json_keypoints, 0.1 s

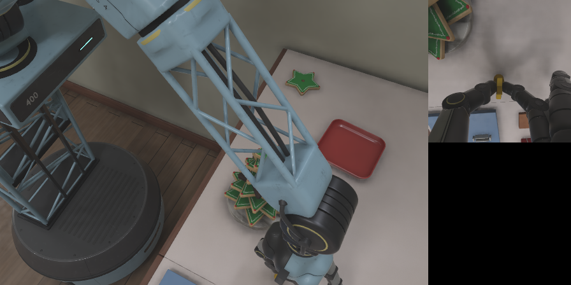R 800 -151 54, 0 0 -100, 98 -21 0, 5, tips 0 -16 176, 30 104 173, 0 12 178, -30 104 173. Camera 746 -380 759, -23 54 -81, 92 39 0
{"arm": {"points": [800.3, -150.7, 174.1, 788.4, -148.5, 54.1, 812.4, -153.8, 54.1], "thumb": [0.0, -16.0, 175.7], "index": [30.3, 103.8, 172.9], "middle": [0.0, 11.8, 178.1], "ring": [-30.3, 103.8, 172.9]}}

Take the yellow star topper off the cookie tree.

{"arm": {"points": [800.4, -150.6, 171.2, 790.8, -149.0, 51.2, 810.3, -153.2, 51.2], "thumb": [0.0, -6.3, 172.0], "index": [30.3, 109.0, 169.4], "middle": [0.0, -3.2, 171.5], "ring": [-30.3, 109.0, 169.5]}}
